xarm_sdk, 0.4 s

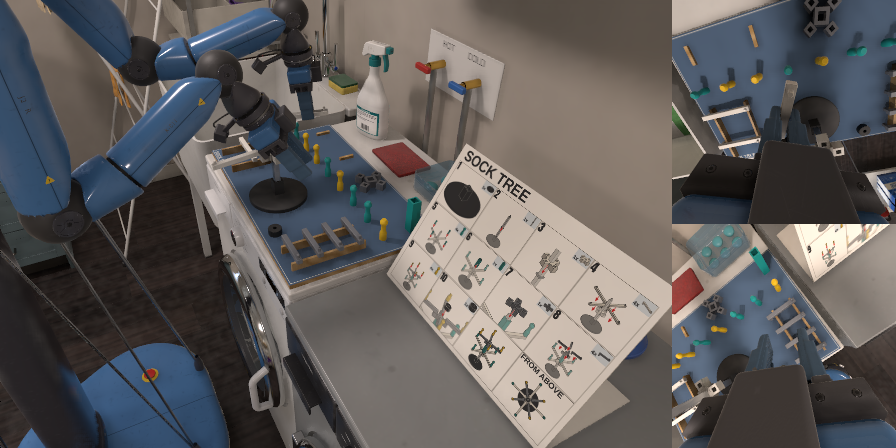R 479 -169 1070, 55 -17 -82, -43 -90 -10, 33. L 601 87 1039, 13 -2 -99, -43 -90 -4, 11. Base. Camera 173 -928 1570, 35 71 -62, 90 -44 0
right.set_servo_cartesian([479.0, -169.2, 1069.9, -173.1, -34.3, -29.2])
right.set_gripper_position(302)
left.set_servo_cartesian([600.8, 86.6, 1039.3, -177.8, -7.2, -25.7])
left.set_gripper_position(99)
base.move(0.0, 0.0, 0.0)

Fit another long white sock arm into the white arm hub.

right.set_servo_cartesian([479.1, -169.5, 1069.8, -173.0, -34.3, -29.2])
left.set_servo_cartesian([587.4, 40.6, 1049.8, -179.8, -4.5, -2.6])
left.set_gripper_position(0)
base.move(0.0, -0.1, 0.0)
